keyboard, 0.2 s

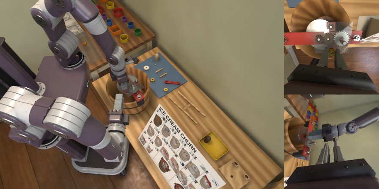R -146 691 399, 4 0 100, 0 -100 0, 17. L -156 808 544, 0 100 0, 36 0 -93, 23. Base. Camera 1078, -6 86 51, 100 8 0

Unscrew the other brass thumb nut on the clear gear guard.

L> s1 q25 x23
